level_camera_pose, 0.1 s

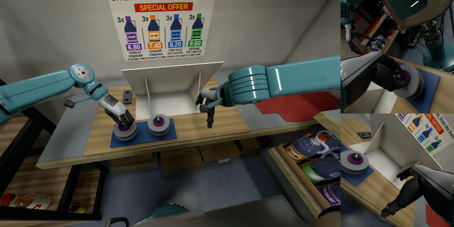R 129 351 312, 0 100 0, -16 0 99, 96, tips 15 -12 123, 24 105 125, 6 106 125. L -200 421 313, 1 100 0, -94 1 33, 24, tips 15 -27 124, 25 -65 125, 6 -66 125. Base. Camera 525, 0 75 66, 100 0 0
R532588328500600500484500599096t500500500i500500500m500500500 L450605328501600500406501533024t500500500i500500500m500500500 B500500500

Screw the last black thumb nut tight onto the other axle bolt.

Rt500500501 L450605329500600500432500573010t500499500i500501500m500501500
